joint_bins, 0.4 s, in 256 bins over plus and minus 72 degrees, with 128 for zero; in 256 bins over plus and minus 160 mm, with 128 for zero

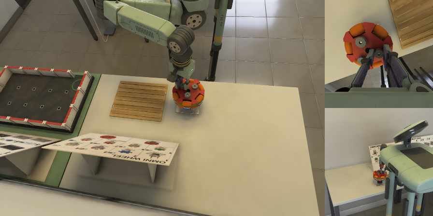R joints 74 108 -72 136 -65 89 89, 535 -7 133, 0 0 -100, -42 -91 0, 23. Torso joints 614. Base. Camera 1018 71 838, -45 -18 -88, -17 98 -12

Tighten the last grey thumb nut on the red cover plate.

129 129 128 129 128 127 160 0 129 128 128 128
